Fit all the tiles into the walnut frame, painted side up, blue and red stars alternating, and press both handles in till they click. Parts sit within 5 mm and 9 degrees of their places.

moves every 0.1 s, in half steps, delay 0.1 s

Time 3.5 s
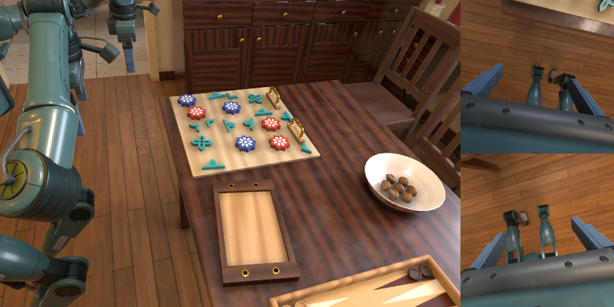C543 R431605385501600500527500404110e444584320 L436619471499600500526500403110e386596518

hold
B503499496
B512495486
B524489471
B535484457
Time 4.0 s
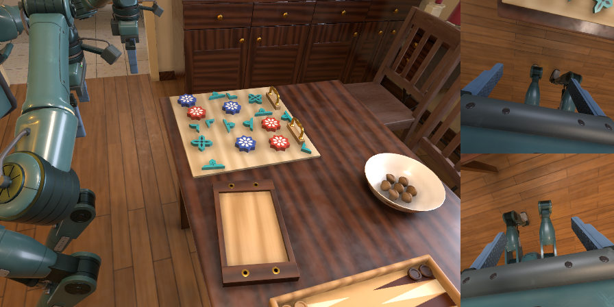C543 R434604383501600500524499403110e445584318 L440619469500600500523500403110e390596517

B544479446
B551475437
B555473431
B556472429
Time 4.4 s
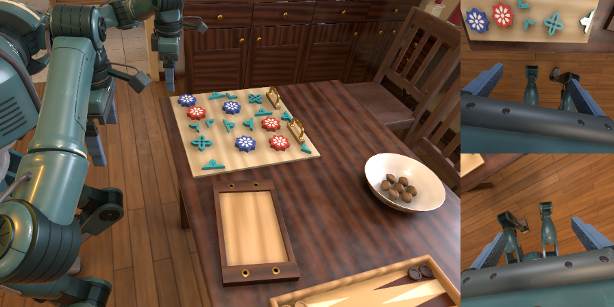C543 R452605363501600500507500400110e451584299 L473619446499600500506500400110e427596504

B556472429
B554473432
B549476438
B541480448
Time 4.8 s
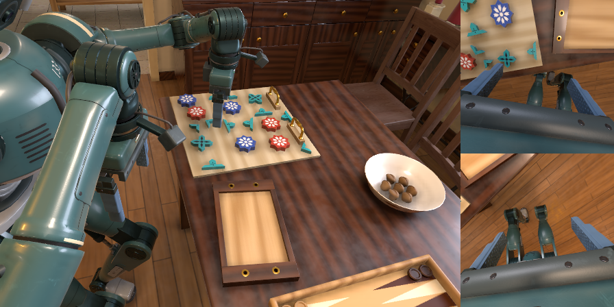C543 R469605335500600500486500401110e454584272 L507619412499600500485500401110e475596478

B532485460
B521491473
B509496488
hold
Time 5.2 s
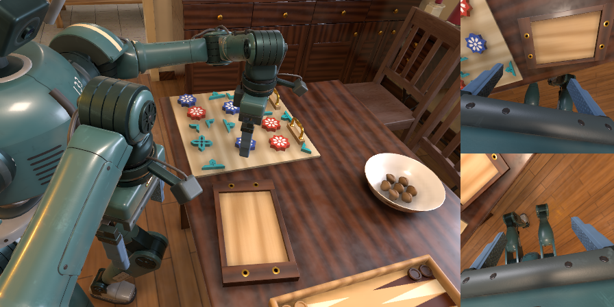C543 R475605319500600500476500403110e454584256 L521619391499600501475501403110e500596457

hold
hold
hold
hold
R498500499 L499506514500498500460e491492521
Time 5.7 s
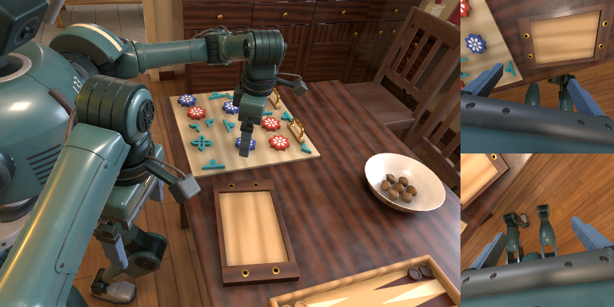C543 R474605319500600500476500403110e453584256 L521619392500600500475500403110e500596457

R497500495500502500500e487490490 L499512533500496500460e479484539
R493500489500504500500e478484485 L498520560500492500460e465478567
R492500484500506500500e475486483 L497530584500488500460e447478583
R491500480500506500500e474490482 L498538606500484500460e431494593
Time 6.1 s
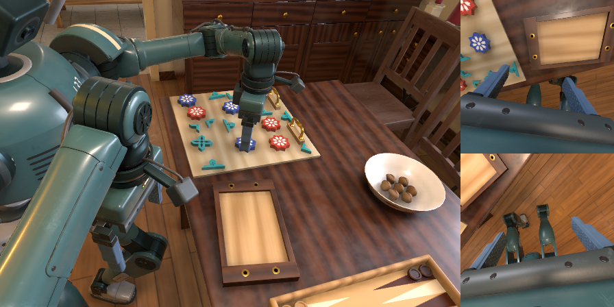C543 R474605318500600500474500403110e451582254 L521621399500600500478500402087e496593465

R487498477500506500500e471490479 L496544617500484500460
R486498476500508500500e465486477 L496546624500484500460
R487500474500510500500e459480478 L494546626500482500460
R487500472500510500500e456480478 L494546626502482501500
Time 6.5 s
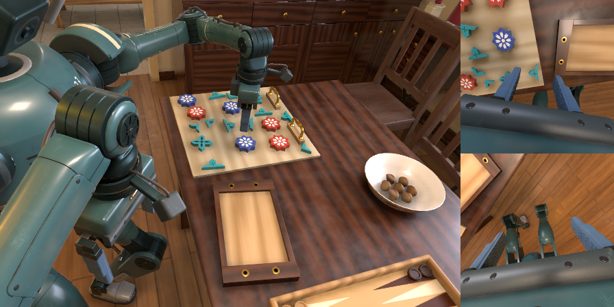C543 R471605313500600500469500405110e445579250 L520631423500600500490500401051e479593484

R486500473500508500500e457480481 L496546624502482501500
R486500473500508500500e461486484 L497546626500482500500
R487498477500508500500e469492488 L497546626501482498500
R489498478500506500500e473496489 L496544624501484498500
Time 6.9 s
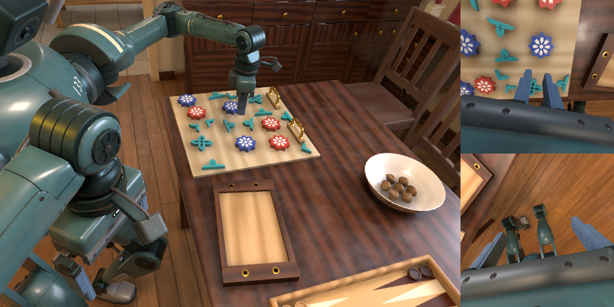C543 R468605307500600500463500407110e435576245 L519641450499600500503500400020e460594496

R491500483500506500500e476496491 L496544624500484500500
R493500487e479494494 L497544626502482501500
R496500492e485494496 L497546626502482501500
Re491494498 L496546624501482498500
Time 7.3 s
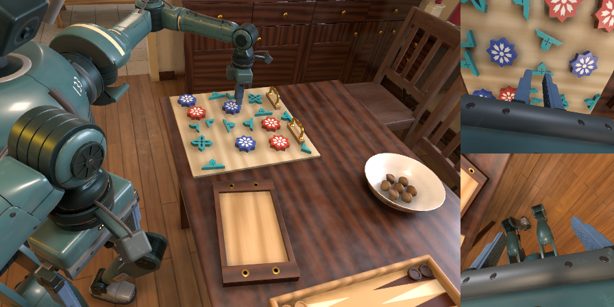C543 R466604304501600500459500409110e430575243 L519650477499600500516500401020e447593500

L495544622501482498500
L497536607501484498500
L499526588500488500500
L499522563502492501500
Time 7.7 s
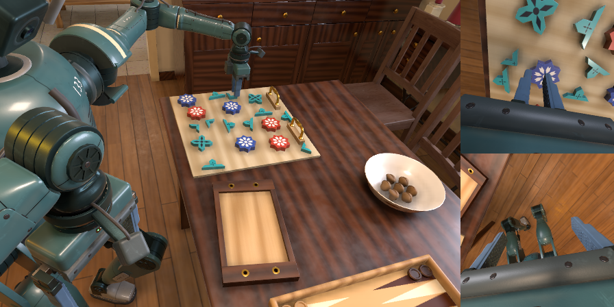C543 R466605303501600500459500409110e429574243 L518660503499600500529500404020e443592500

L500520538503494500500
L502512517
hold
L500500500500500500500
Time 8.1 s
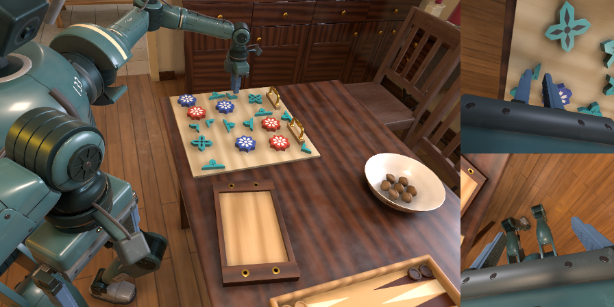C543 R466605303501600500459500409110e429574243 L517664513499600500533501406020e445593500

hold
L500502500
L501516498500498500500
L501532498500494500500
